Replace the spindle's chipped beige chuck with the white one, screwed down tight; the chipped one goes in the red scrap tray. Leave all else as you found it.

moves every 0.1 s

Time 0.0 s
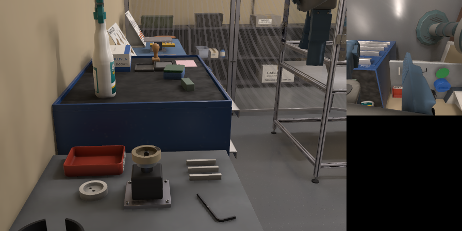C520 R572541434500600499483499401090e585404372

R501499499
R501501499
R501506499e500508501
R501513498e500515500
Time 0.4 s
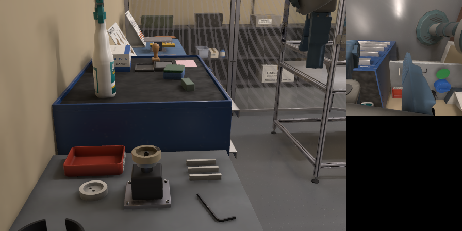C520 R572543434500600499483499401090e585406373

R501520498e500521501
R500524499e499524504
R500524499e499524504
R501521499e500522502
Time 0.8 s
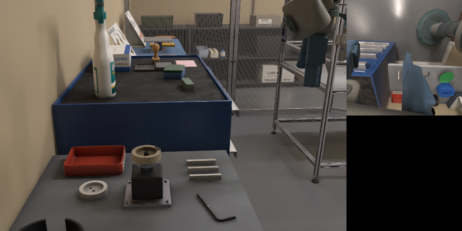C520 R571554434500600499483499401090e584415374

R501519498e500521501
R501519498e500521501
R501519499e500521501
R501520499e500522501
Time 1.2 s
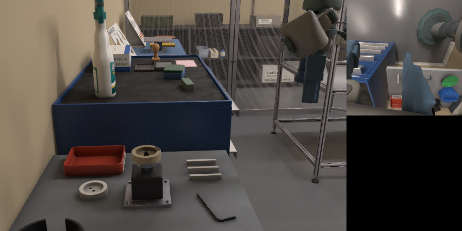C520 R572562434500600499483499401090e584424374

R501520499e500522501
R501520499e500522501
R501519499e500522501
R501516499e500521499
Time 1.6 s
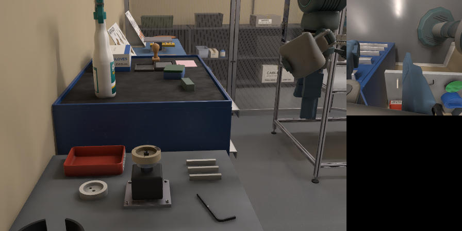C520 R572571434500600499483499401090e584433374

R500510499e501517496
R500504499
hold
hold
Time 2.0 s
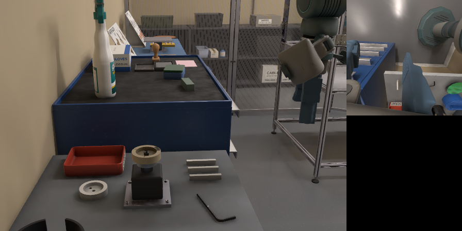C520 R571573434500600499483499401090e585437372

hold
hold
R488503491500507500460
R473507482499514500460
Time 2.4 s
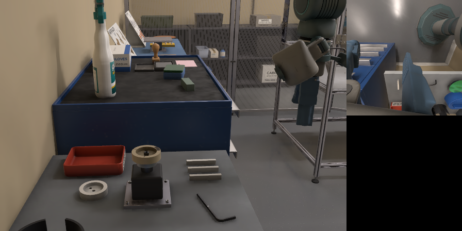C520 R568575432500600499476499403084e584437372

R460510476499519499460
R454512473499521499466
R452513471499522500500
R452513472500523500500
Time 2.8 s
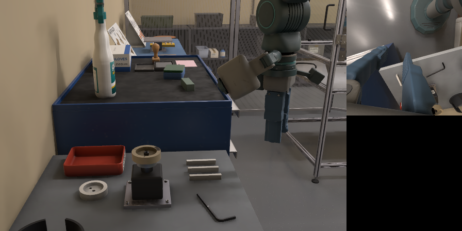C520 R548580421502600497448499415040e573438371

R452513472500523500500
R452513472501522501500
R452513472501522501500
R452512471501523501500
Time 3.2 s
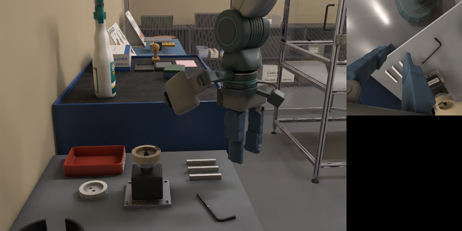C520 R528586410503600498422501437040e560441369

R452512472501523502500
R454512474502522503500
R464509480501517502500
R476505486501511502500
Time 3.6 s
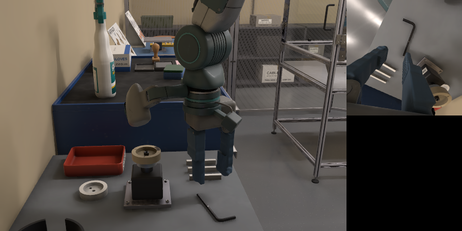C520 R510591400501600500408501461040e549445365

R489502493500506502500
R497500497
hold
hold
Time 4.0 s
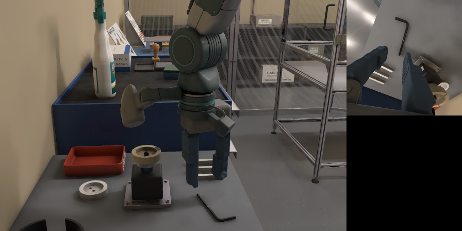C520 R508592399500600500406500465040e547446365

hold
hold
R501498499
R501497498
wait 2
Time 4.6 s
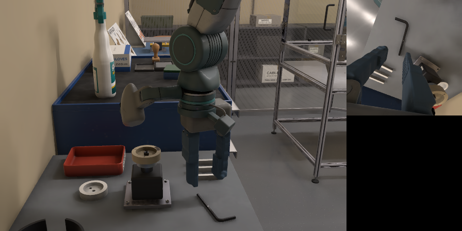C520 R508591399500600500406500465040e547446365

hold
R506507502501500500466
R511515504
R511518504
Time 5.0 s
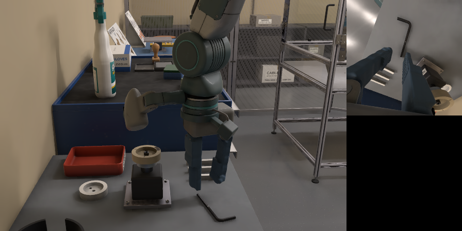C520 R510594400500600500407500464018e547447367

R508516503
R505512501
R503507500
hold
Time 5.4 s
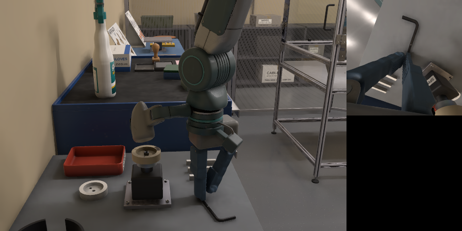C520 R512600401500600500406500465001e545450370

hold
R504502496500491500500
R507503493500482499500
R509503490500476499500
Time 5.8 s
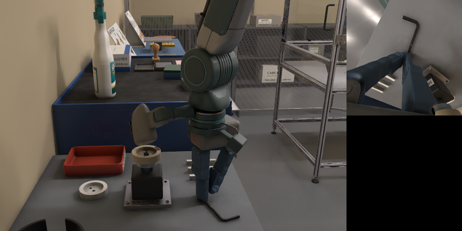C520 R514600400500600500412500453001e545450370

R508503491500474500500
R506503494500472500500
R504503496500472499500
R501503499500472499500
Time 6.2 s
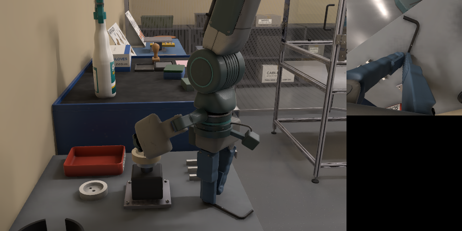C520 R516600398500600501437500423001e546449369

R499503500500472499500
R497503502500472499500
R495503504500472499500
R494503505500472500500
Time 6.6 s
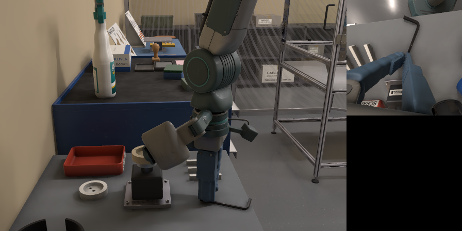C520 R514600400500600500473500404001e545450370

R493503505500473500500
R493503504500478500500
R495503502500484500500
R497503501501491500500
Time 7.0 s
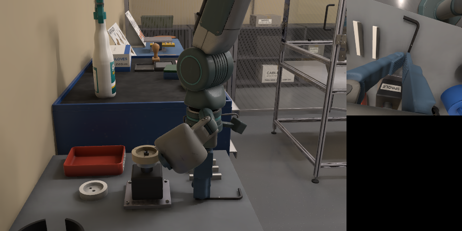C520 R512600402500600500505500400001e544451371

hold
hold
hold
hold
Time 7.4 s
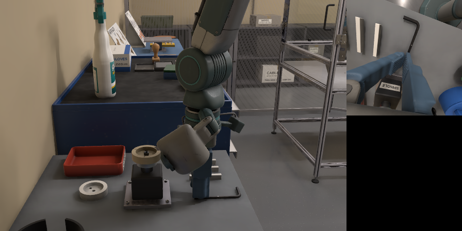C520 R511600402500600500508500400001e544451371

hold
hold
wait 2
R505503499500500500521
R510502499
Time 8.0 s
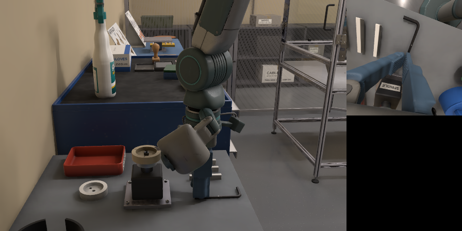C520 R512600402500600500508500400001e544451371

R515502499
R517503500
R516502500
R515502500
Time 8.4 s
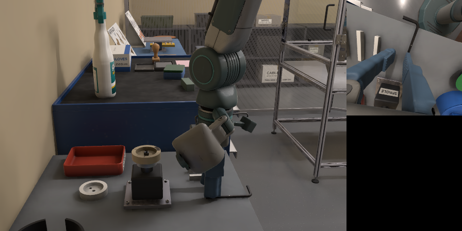C520 R518600403500600500508500400022e547450372

R511502501
R507501503
R504497502
R503493500500502500500
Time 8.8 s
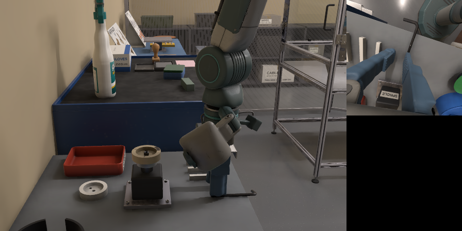C520 R520600404500600500507500400022e549449372

R503489499501511499500
R504488499501521499500
R506491500501531499500
R508495500501539498500
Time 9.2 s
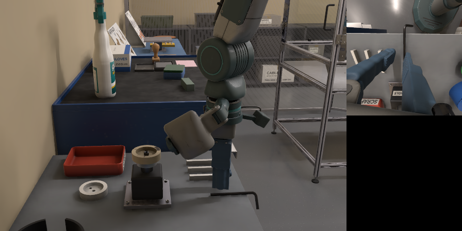C520 R522596404502600501472501404022e551447370

R508496500501542498500
R508496500502542499500
R508497500502541498500
R508497500502541498500
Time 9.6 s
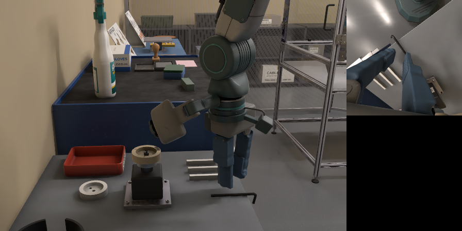C520 R525595404506600500422505438022e552446370

R508498500503541498500
R509498500504541498500
R509498500504541498500
R508498500504542498500
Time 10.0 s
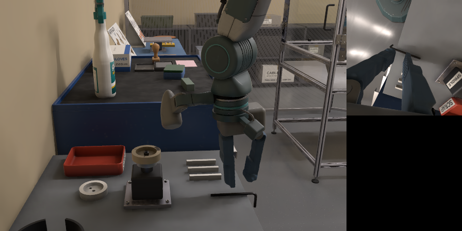C520 R528595405509600501401509495022e552446370

R508499500505542498500
R509499500505541498500
R509500499505541498500
R508500500506541497500
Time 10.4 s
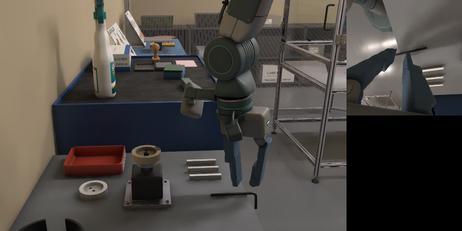C520 R532595405513599501416511554022e553446371

R508501500507541497500
R508500500507541497500
R509501499507541497500
R508501500507539498500
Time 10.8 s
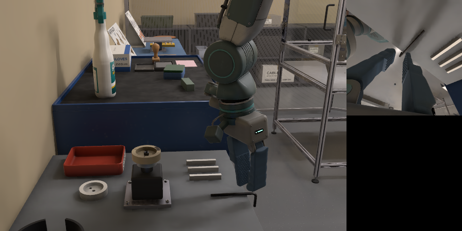C520 R535596405518598501463506593022e552447371

R507501500507533498500
R506500499506526498500
R504500499503515499500
R502499499
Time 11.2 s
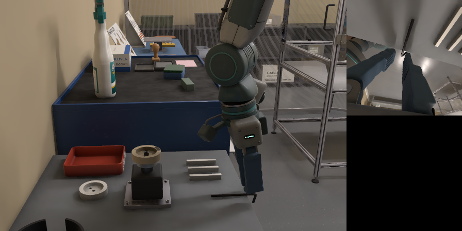C520 R537596406520598502494500600022e552447372

hold
hold
hold
hold
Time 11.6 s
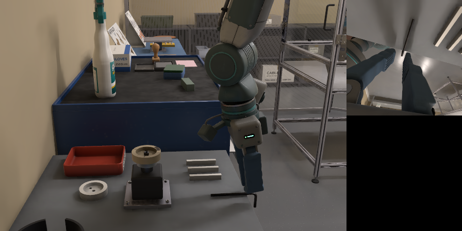C520 R537596406521598502493500600022e552447372

hold
hold
hold
hold
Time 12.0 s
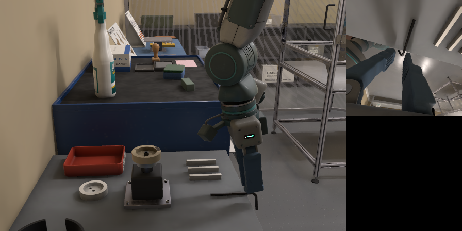C520 R537596406521598502493500600022e552447372

hold
R508507500500499500500
R515516501500498499500
R515520501
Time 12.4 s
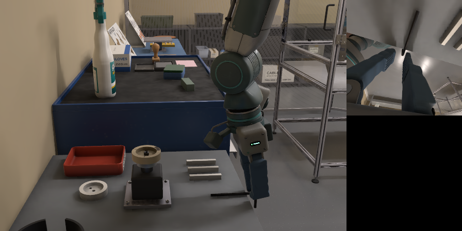C520 R541601406521598502492500600022e551449375

R510518499
R505512497
R503505495
R501500496
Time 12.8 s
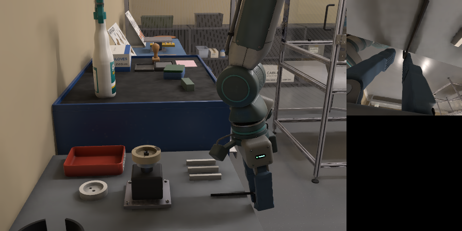C520 R542606405522598502492500600022e550453378

hold
hold
hold
R501499499500500500478
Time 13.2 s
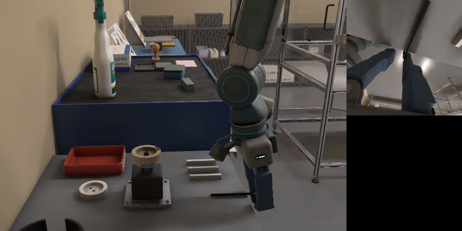C520 R542606405521598502491500600022e550453378

hold
hold
hold
hold
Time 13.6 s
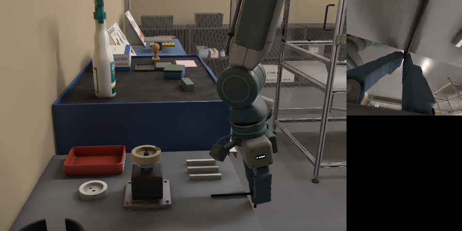C520 R542606405522598502491500600004e550453378

hold
hold
hold
R500490499
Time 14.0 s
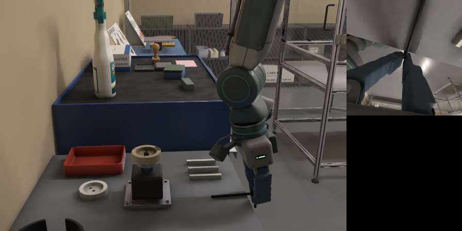C520 R542606405522598502491500600004e550453378

R497480499
R489470498502499501500
R478465498503498500500
R467461497503498500500
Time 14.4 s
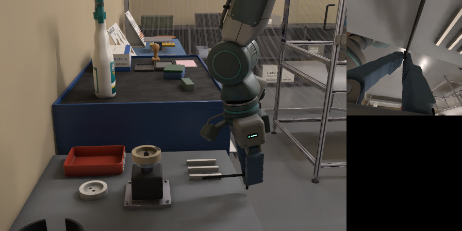C520 R536593405521598505490497599004e552446370

R459461497502499500500
R456462497501499501500
R454465497501500501500
R451468496500501501500
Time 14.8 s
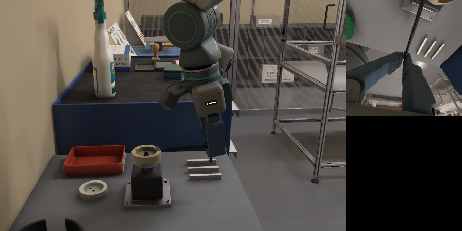C520 R519579404520598508489495599004e551441360

R449471495
R448476495497502500500
R450480495496502500500
R459486497497502501500
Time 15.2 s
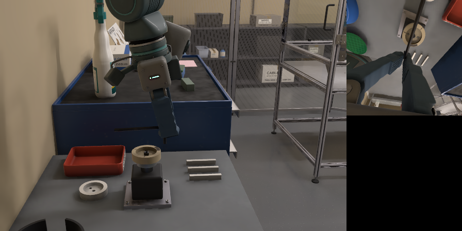C520 R494568402521598503491499600004e544444357

R473491497498501501500
R488495498
hold
hold
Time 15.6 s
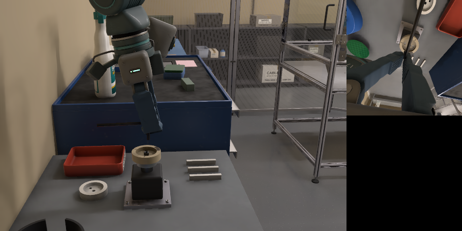C520 R489567402521598502492500600004e541446358

R501499499
R500500499500501500500
R498504501500502500500
R497509503500503501500
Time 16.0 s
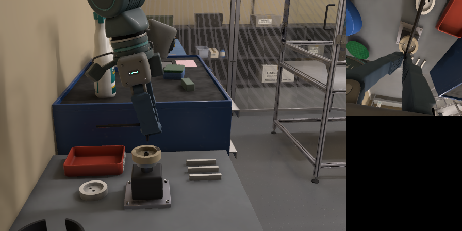C520 R488568402521598501494500600004e540447358

R497513504501503501500
R498512504501503501500
R499508502
R500504500
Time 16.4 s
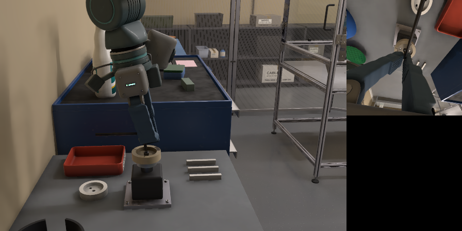C520 R487573404520598501497500600004e537450361

R501501499
hold
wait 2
R501499499
R501501499
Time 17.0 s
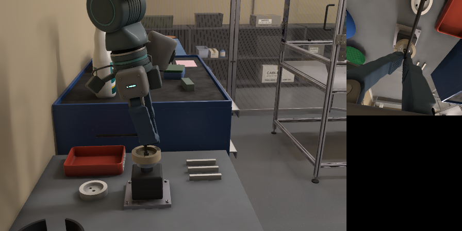C520 R487574404520598501497499600004e537450361

R501502499
R500502499
R501502499
R500504498
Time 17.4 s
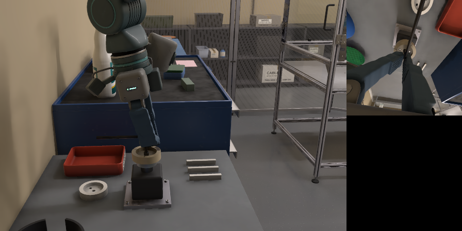C520 R488575404520598501497499600004e537451361

hold
hold
hold
R500501499500500500518
hold
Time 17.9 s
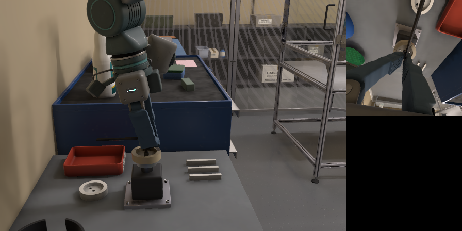C520 R487575404520598501497499600008e536451361

hold
R501499498
hold
hold
